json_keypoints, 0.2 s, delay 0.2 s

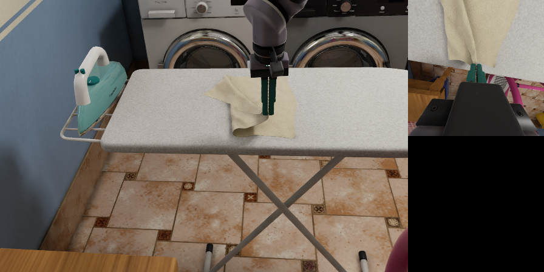R 562 474 952, 0 0 -100, 10 -100 0, 2. Camera -301 474 1554, 78 14 -62, 12 -99 -8
{"arm": {"points": [562.8, 474.0, 1071.8, 561.3, 485.5, 951.8, 563.5, 463.4, 951.7]}}

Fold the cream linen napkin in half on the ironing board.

{"arm": {"points": [561.5, 466.8, 1067.2, 559.9, 479.8, 947.3, 562.4, 454.6, 947.2]}}
